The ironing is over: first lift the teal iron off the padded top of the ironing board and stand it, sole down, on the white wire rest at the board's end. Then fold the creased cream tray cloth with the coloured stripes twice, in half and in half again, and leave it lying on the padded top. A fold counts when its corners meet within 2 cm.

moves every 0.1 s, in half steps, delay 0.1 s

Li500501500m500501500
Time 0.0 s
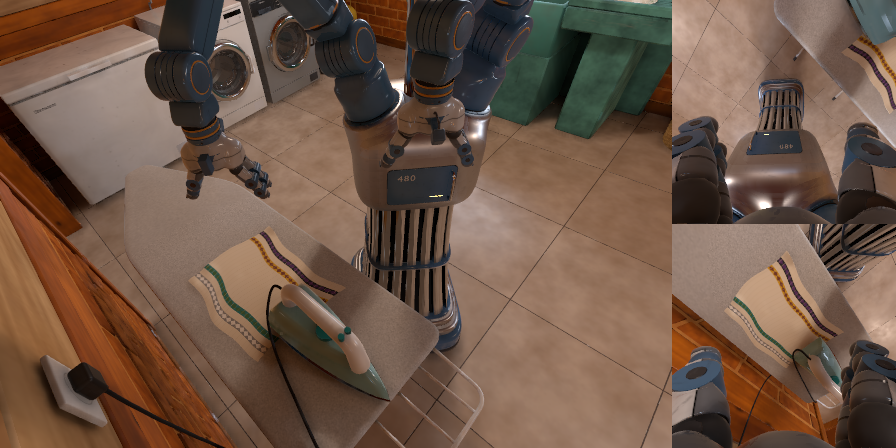C547 R437609380500600500600500500115t500428616i515570617m485570617e458517445 L532603384500600500400500500115t500572616i515429617m485429617e577511435

R501500499497502500500t500505500i500494500m500494500 L506500500t500495500i500506500m500506500
R506500497497506500500t500511500i500488500m500488500 L513500502500502500500t500488500i500512500m500512500
R513500493494512500500t500511500 L525498501500504500500t500488500i500511500m500511500
R519500488490518498500t500510499i500490499m500490499 L541498500500506500500t500489499i500511499m500511499
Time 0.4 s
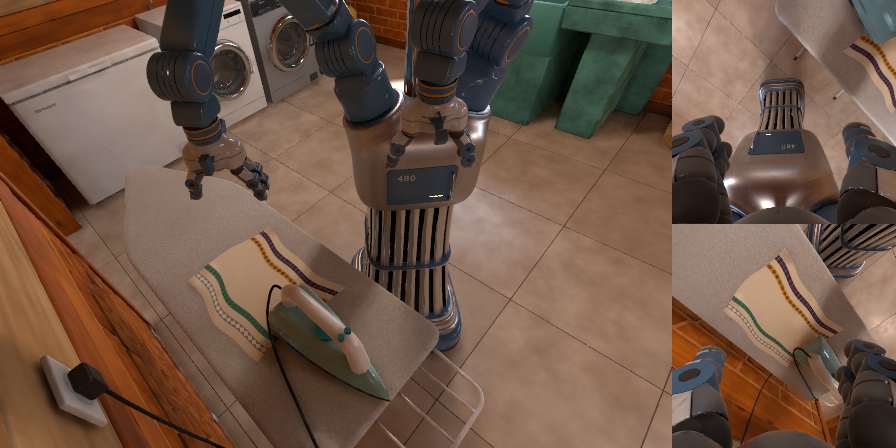C547 R438609380500600498600500497105t500435617i515563618m485563618e458517445 L534603384500600500400500501105t500565617i515437618m485437618e578511435

R523500484486524497500t500510499i500490499m500490499 L554500499500508500500t500490499i500511499m500511499
R527502482482530498500t500511500i500489500m500489500 L564500500500510500500t500489500i500511500m500511500
R529502481482532498500t500511500i500488500m500488500 L566498500500510500500t500488500i500512500m500512500
R530502480482532498500t500512500i500488500m500488500 L566498500500510500500t500488500i500512500m500512500
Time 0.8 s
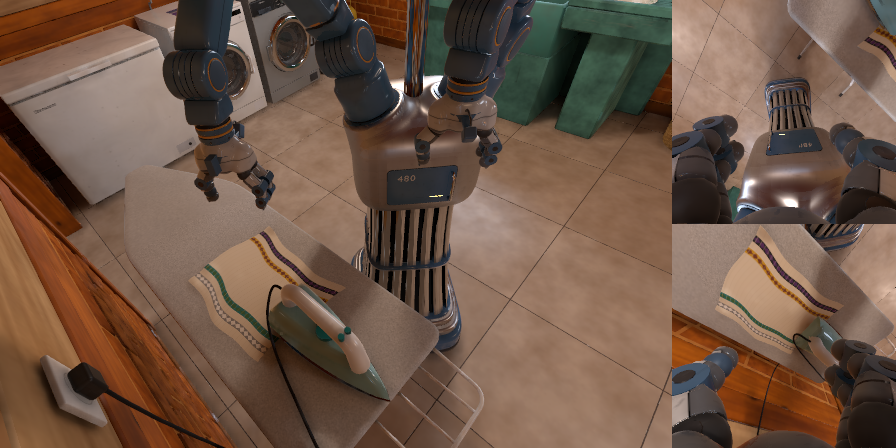C547 R443610376500599487597497477082t500447616i515551617m485551617e460516446 L546603384500600500400500507081t500553616i515449617m485449617e585509437

R530502480482532498500t500511500i500488500m500488500 L566500500500510500500t500488500i500512500m500512500
R529502481483532497500t500512500i500489500m500489500 L568500499500508500500t500488500i500512500m500512500
R530502480480532497500t500504500i500497500m500497500 L568500499500508500500t500497500i500503500m500503500
R530502480480532497500t500512497i500490498m500490498 L566500500501510499500t500488497i500510498m500510498
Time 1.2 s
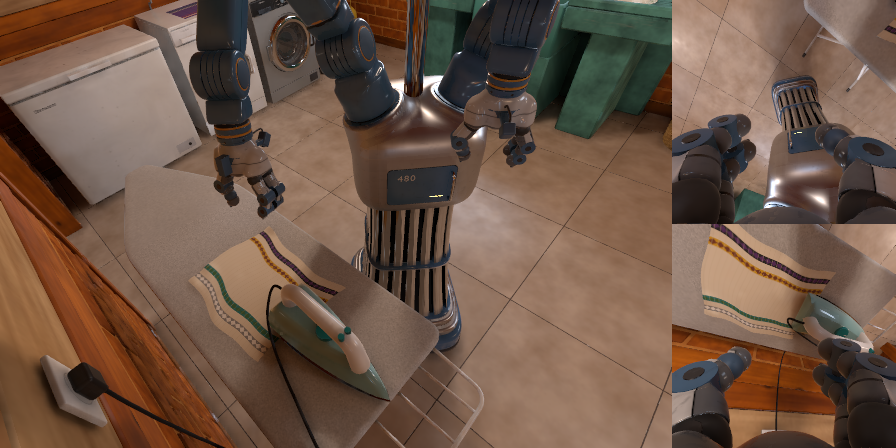C547 R450611371497596474588490454058t500459616i515539618m485539618e462514448 L561603383499600500401499514056t500540616i515462618m485462618e594508440

R530502480482530498500t500503500i500497500m500497500 L566498500500510497500t500496500i500504500m500504500
R530502480482530498500t500509498i500493499m500493499 L568500499499510499500t500491498i500507499m500507499
R529502481483532497500t500499501i500500501m500500501 L568500499500510500500t500485495i500513497m500513497
R529502481483534497500 L566500500500510500500t500501501i500500501m500500501
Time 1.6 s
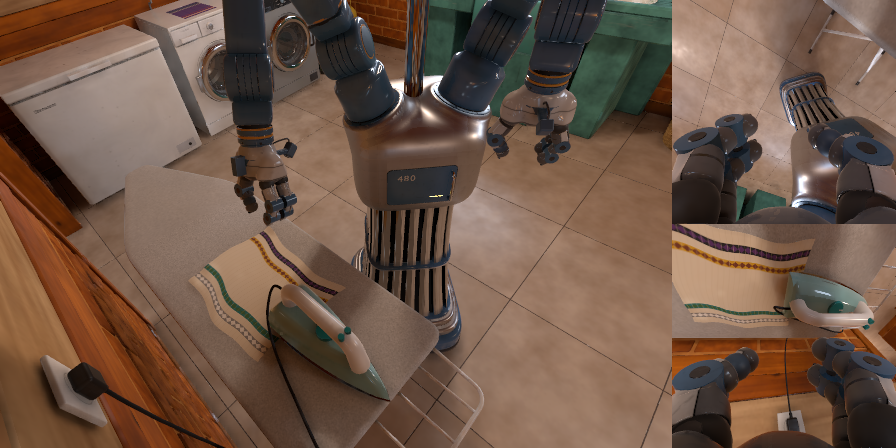C547 R457611366491592461575481437046t500466615i515534617m485534617e465513448 L577603383500600500403500522043t500533615i515468617m485468617e601508444

R530504480482534498500 L566500500500510500500i500497501m500497501
R530504480482532498500 L568498499500510500500
R530504480482532498500i500501500m500501500 L562498499500508500500
R529504478482534498500 L554500499500508500500
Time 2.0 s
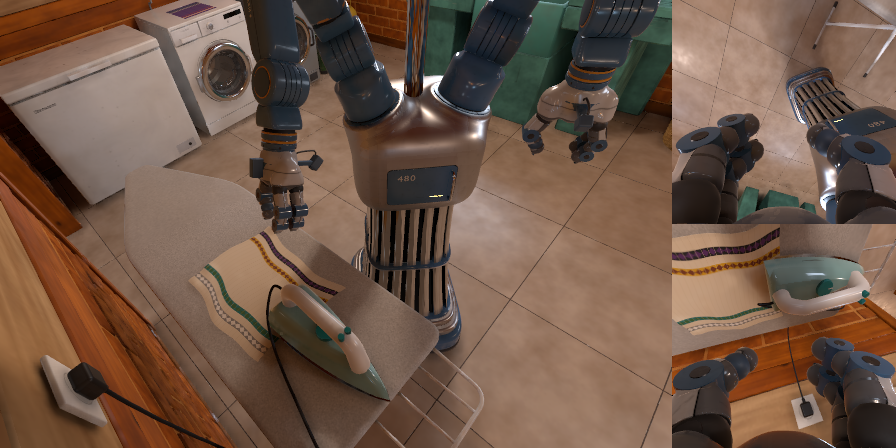C547 R463612362482586453557470423048t500464616i515535618m485535618e470512444 L592603383499600500405500530043t500534616i515468617m485468617e607508447

R529508478480534497500 L541500500501506499500t500501500
R529512478480532497500 L527500499500504497500
R529514478482532498500 L514500500
R530518480482534498500
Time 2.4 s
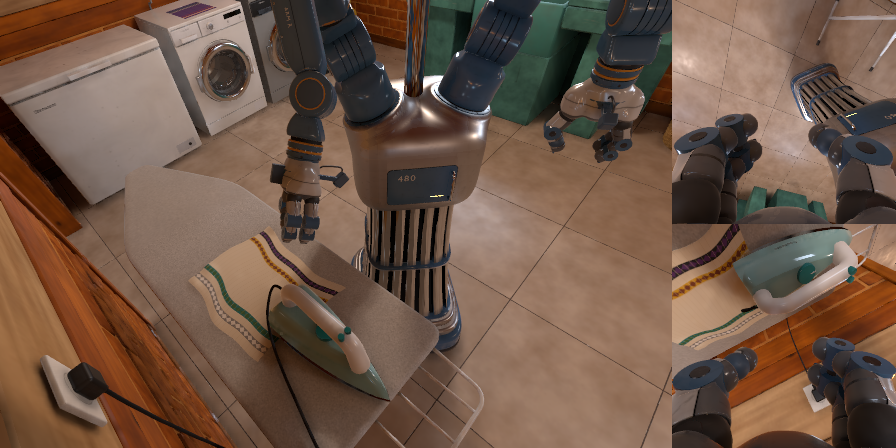C547 R470615357471580447536458417049t500463616i515535618m485535618e476513437 L600603383500600500406500534046t500535616i515467617m485467617e609509449

R530520480480534497500
R532520478480532497500
R530520480482532498500
R529520478482532498500
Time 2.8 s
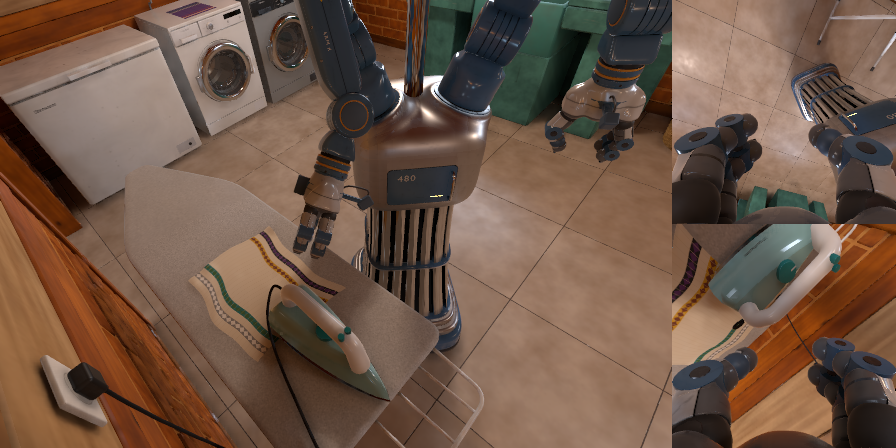C547 R477619352458572445514445417049t500463616i515535618m485535618e483517426 L600603383500600500406500534046t500535616i515467617m485467617e610509449

R530518480482532498500 L500498500
R530518480482532498500
R530520480482532498500
R530520480483532497500
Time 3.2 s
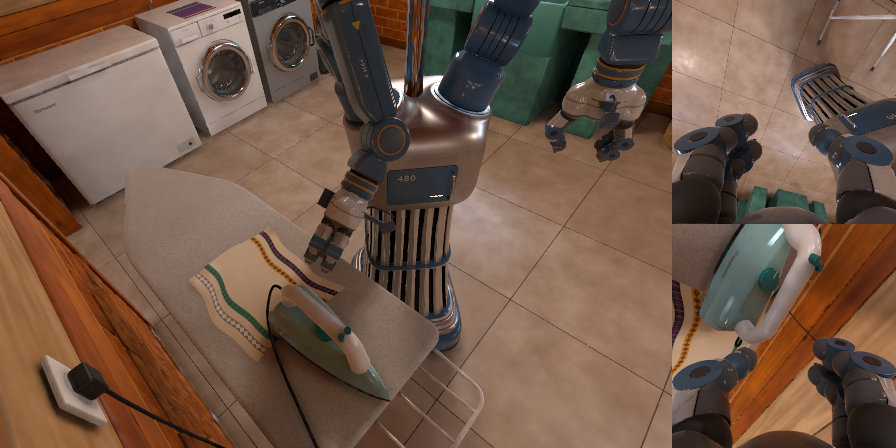C547 R484624347446566447493434425049t500463616i515535618m485535618e492523416 L600603383501600500406500534046t500535616i515467617m485467617e610509449

R530520480483532497500
R530520480482530498500
R529520478482530498500
R529520478482532498500
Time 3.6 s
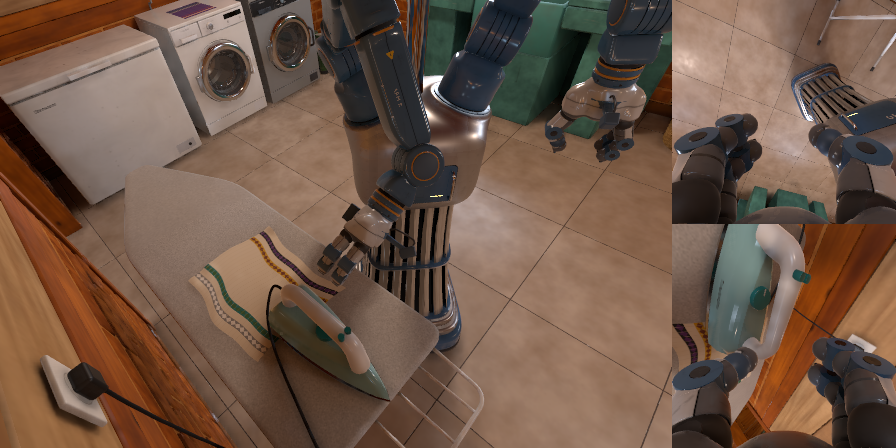C547 R491628342435560454475425439049t500463616i515535618m485535618e502531407 L600603383501600500406500534046t500535616i515467617m485467617e610509449

R529518481482530498500
R526516484484526498500
R519512488490520498500
R512508492493512498500
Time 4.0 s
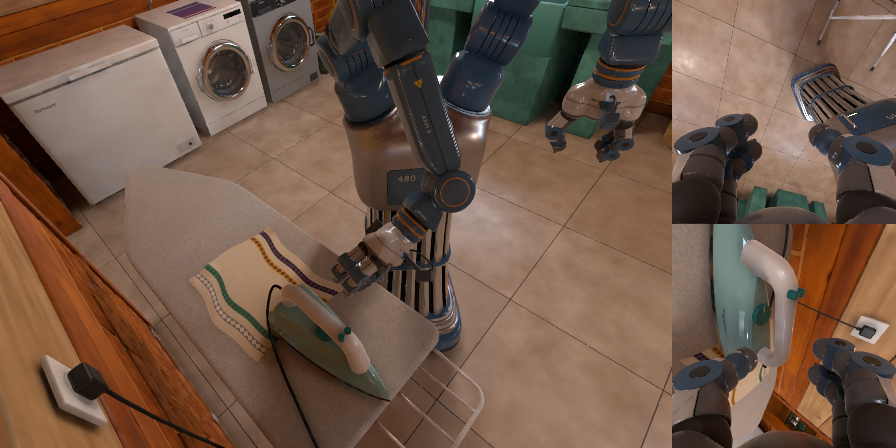C547 R497632338426556462461419456049t500463616i515535618m485535618e511541401 L600603383500600500406500534046t500535616i515467617m485467617e610509449

R504504496496506498500
R501500499
hold
hold
hold
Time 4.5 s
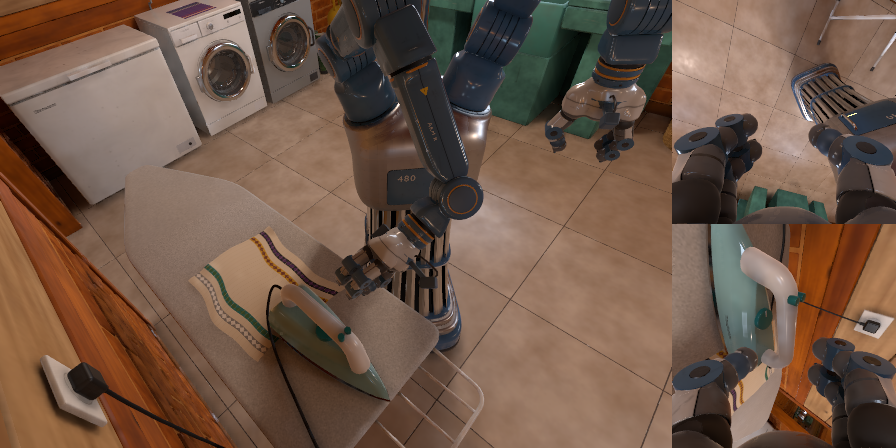C547 R498633337425556464459418459049t500463616i515535618m485535618e513544399 L600603383500600500406500534046t500535616i515467617m485467617e610509449

R497500500
R493504498
R485508495
R472516491
R459524486
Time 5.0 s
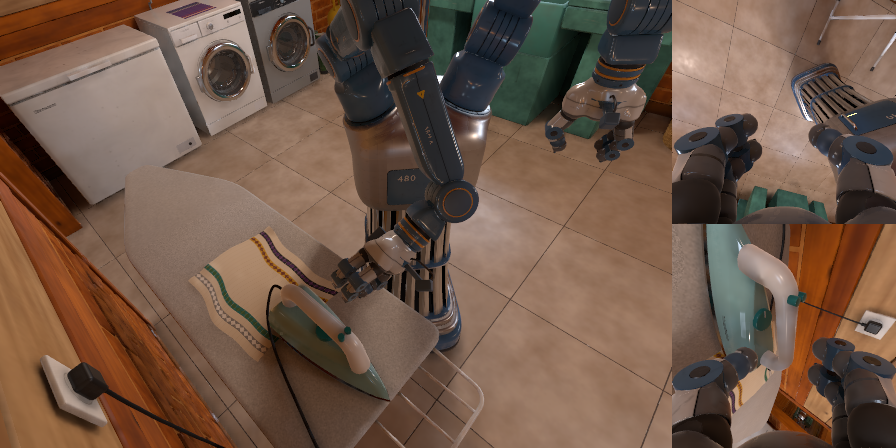C547 R495635336425556464459418459049t500463616i515535618m485535618e512544399 L600603383500600500406500534046t500535616i515467617m485467617e610509449

R452530485
R448532483
R455528485
R465522486
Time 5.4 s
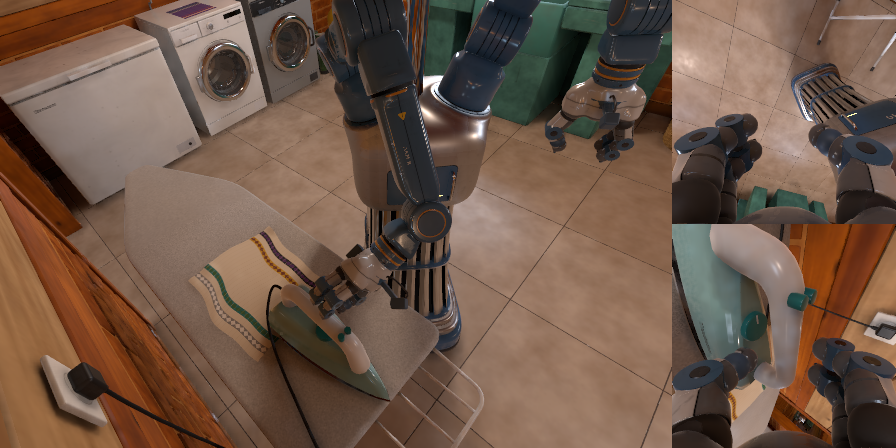C547 R484642332425556464459418459049t500463616i515535618m485535618e508549396 L600603383500600500406500534046t500535616i515467617m485467617e610509449

R475518491
R483512494
R487506495
R493504498
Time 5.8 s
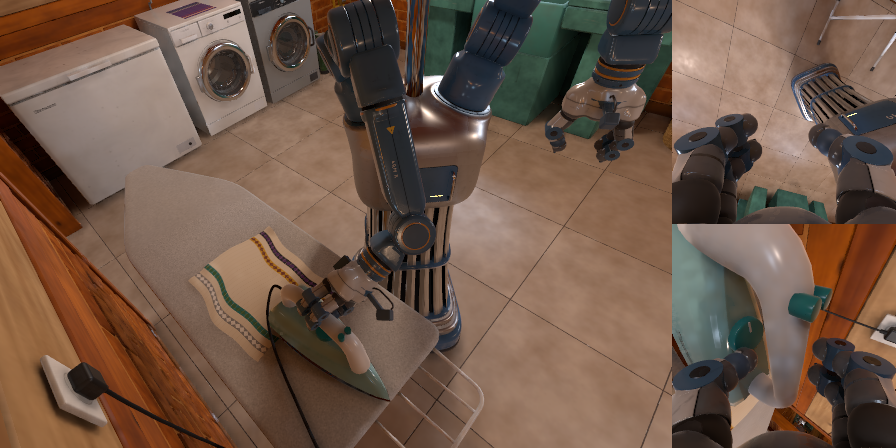C547 R479645330425556464459418459049t500463616i515535618m485535618e506553394 L600603383500600500406500534046t500535616i515467617m485467617e610509449

R497502500
Rt500499500
Rt500498500
hold
Rt500502500i500497500m500497500
Rt500504500i500494500m500494500
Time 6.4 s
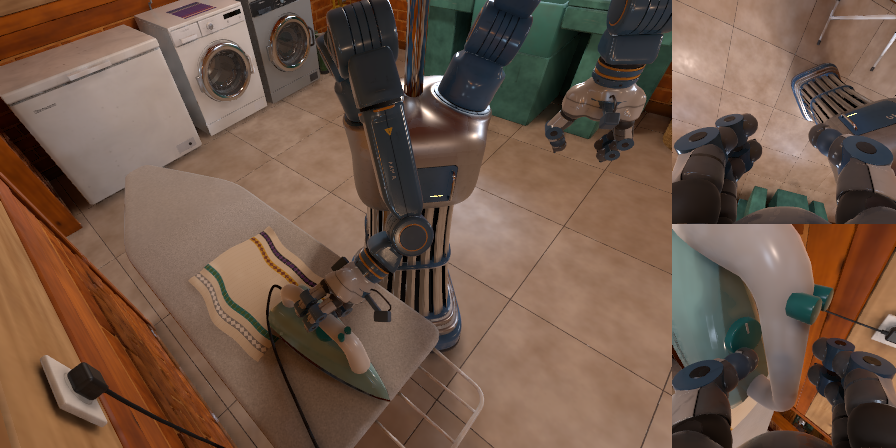C547 R479645330425556464459418459049t500464616i515535618m485535618e505553394 L600603383500600500406500534046t500535616i515467617m485467617e610509449

hold
Rt500505500i500494500m500494500
Rt500504501i500494500m500494500
Rt500504501i500494500m500494500
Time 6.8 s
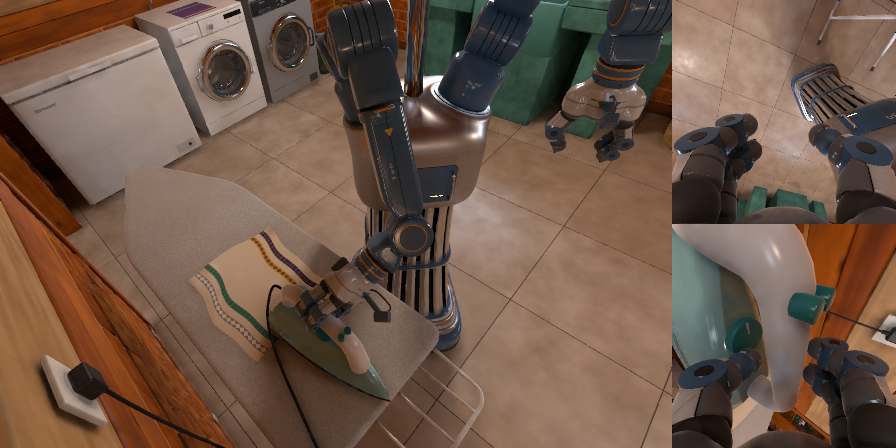C547 R479646330425556464459418459039t500468616i515530618m485530618e505553394 L600603383500600500406500534046t500535616i515467617m485467617e610509449

Rt500505500i500494500m500494500
Rt500506500i500494500m500494500
Rt500506500i500494500
Rt500506499i500494499m500499499
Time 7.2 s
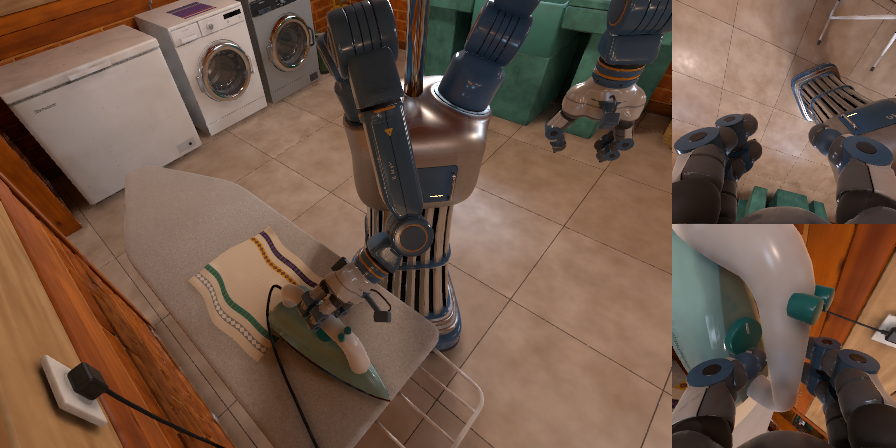C547 R479645330425556464459418459028t500474616i515524618m485525618e505553394 L600603383500600500406500534046t500535616i515467617m485467617e610509449

Rt500506499i500494499m500500499
Rt500501500
Rt500508497i500493497m500490497
Rt500515491i500487493m500484493
Rt500520487i500483490m500480490
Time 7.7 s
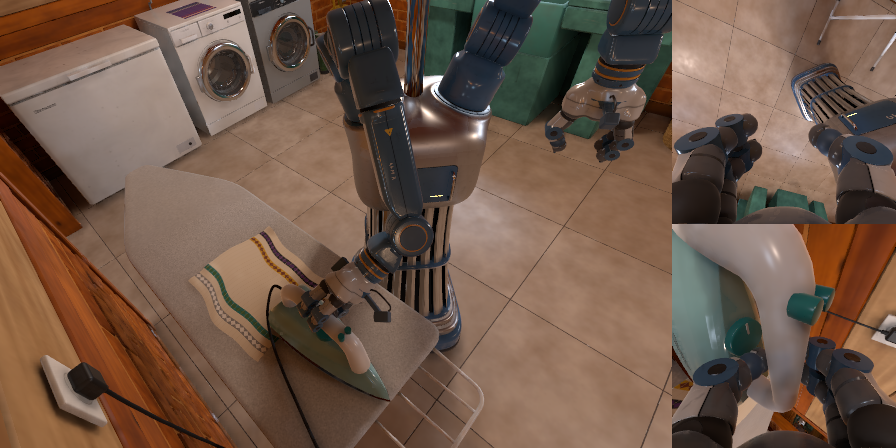C547 R479646330425556464459418459022t500477616i515520618m485524618e505553394 L600603383500600500406500534046t500535616i515467617m485467617e610509449

hold
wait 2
R503494503
R501488501
R501480501499500501500
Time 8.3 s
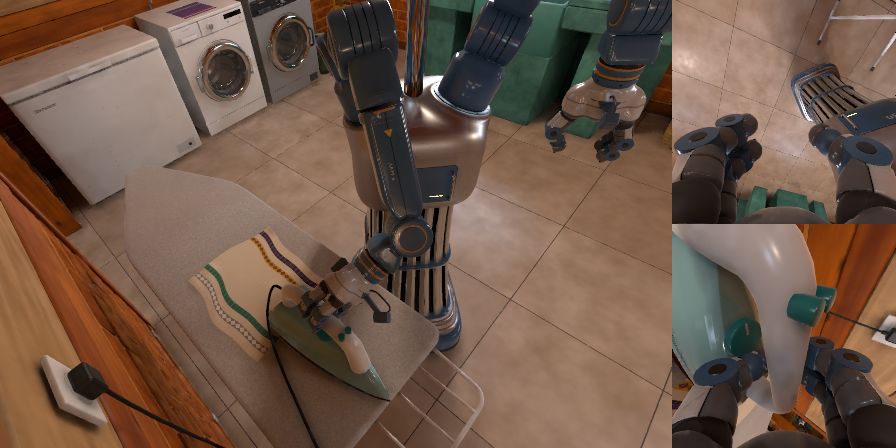C547 R478646330425556464459418459020t500478615i516519617m485523617e505553394 L600603383501600500406500534046t500535616i515467617m485467617e610509449

R501470501
R501460501
R503452503
R503456503i499487493m500484492
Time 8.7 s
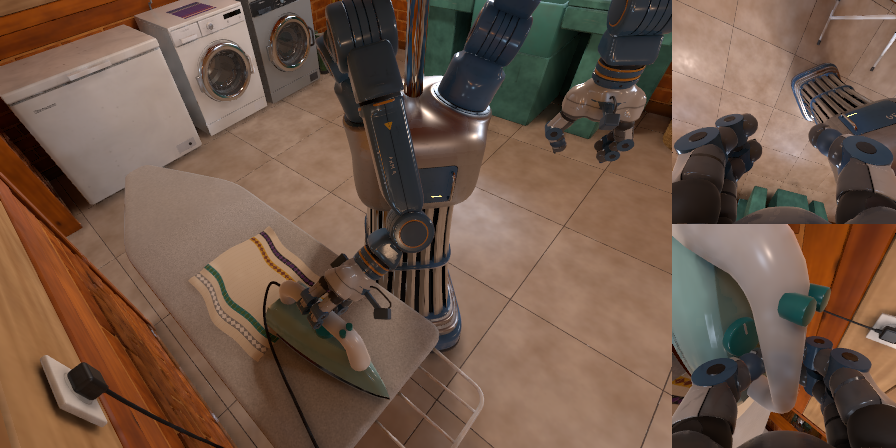C547 R479642330425555463460418459020t500477616i516517616m485521617e505550395 L600603383501600500406500534046t500535616i515467617m485467617e610509449

R503464503
R503476503e489488505
R501482501e489494503
Re496498501
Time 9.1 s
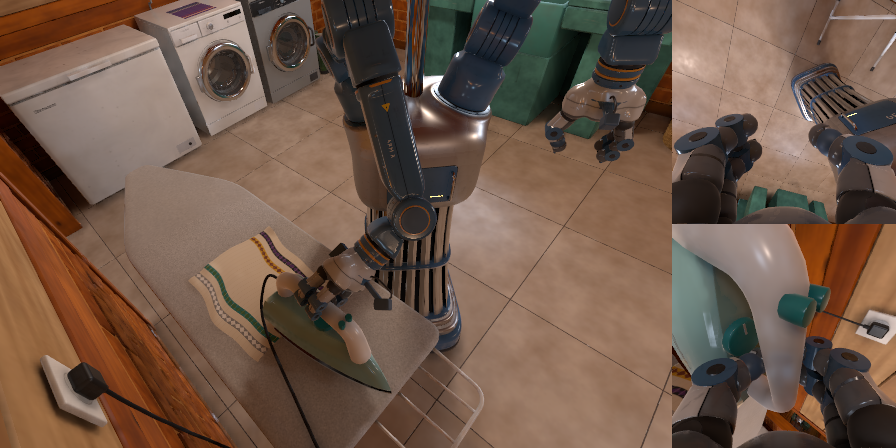C547 R479635330425555463460418459020t500477616i516517617m485522617e503546397 L600603383500600500406500534046t500535616i515467617m485467617e610509449

hold
hold
hold
hold
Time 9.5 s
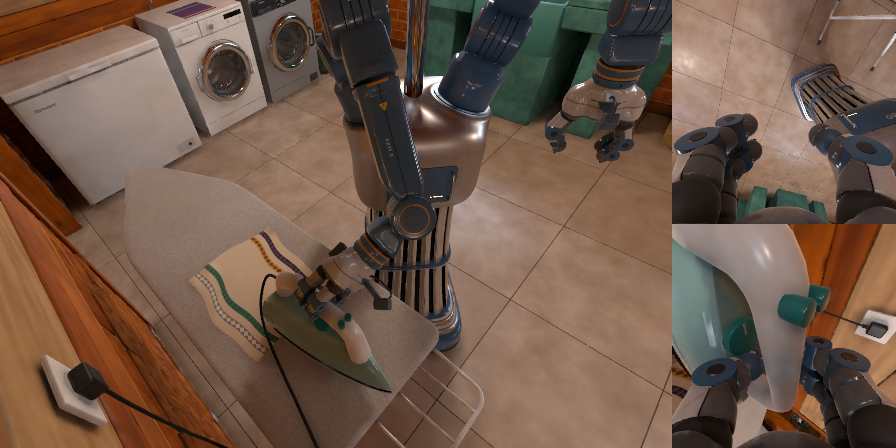C547 R479635330425555463460418459020t500477616i516517617m485521617e503546397 L600603383501600500406500534046t500535616i515467617m485467617e610509449

R501492504
R503490506
R503490506
hold
